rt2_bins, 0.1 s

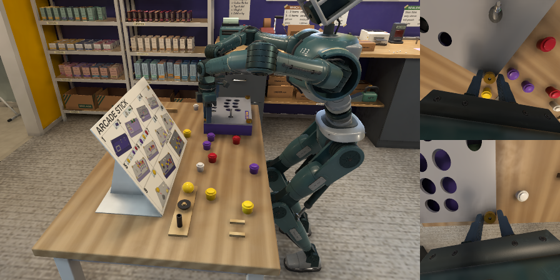R 493 -120 71, -1 0 -100, 98 18 0, 32. L 492 153 70, 0 0 -100, -34 94 0, 32. Base. Camera 378 1232 572, 8 -87 -49, -100 -10 0

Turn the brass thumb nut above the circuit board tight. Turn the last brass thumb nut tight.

0 128 128 128 130 128 164 181 128 128 128 128 128 171 181 128 128 128
